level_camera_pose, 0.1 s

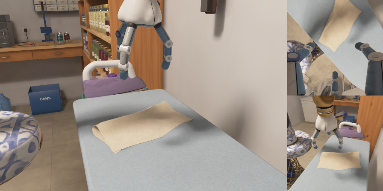R -19 112 548, -10 98 14, 62 18 -77, 116, tips 0 -66 147, 57 33 147, -57 33 147. Camera 1195, -1 33 94, 100 3 0
R495528387490598514562518423116t500500500i500500500m500500500

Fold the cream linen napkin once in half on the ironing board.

R494524386492599512562514423142t500486500i513508499m487508499
